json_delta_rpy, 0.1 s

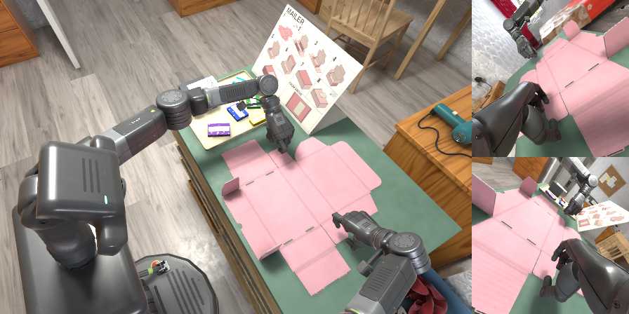R 654 -168 33, 0 12 -99, 1 99 12, 20, tips 17 22 107, 17 71 108, 6 43 74, -9 40 66, -21 39 60. L 658 189 34, 0 -12 -99, 1 99 -12, 20, tips 17 -22 107, 17 -71 107, 6 -44 74, -10 -40 66, -21 -39 60. Base. Camera 241 -258 876, 27 48 -84, 87 -49 0

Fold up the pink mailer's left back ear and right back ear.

{"right": {"position": {"x": 0.3, "y": 0.1, "z": -9.4}}, "left": {"position": {"x": -0.1, "y": 0.7, "z": -9.1}}}
